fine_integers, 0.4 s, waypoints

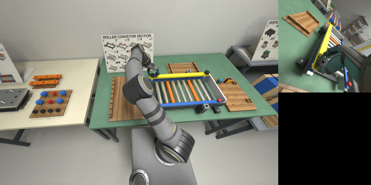R 522 20 938, 1 1 -100, -21 -98 -1, 27, tips 12 19 104, 20 59 105, 5 58 105. Base. Camera 11 154 1466, 57 -4 -82, -7 -100 0
52163,2001,93789,-31112,3345,-162,2669,1175,1914,10426,1958,5872,10463,455,5815,10525,0,0,0

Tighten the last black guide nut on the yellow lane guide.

52221,2068,93661,-29675,10341,66,1185,1569,3510,10030,1922,5071,10312,519,5001,10215,11,4,0
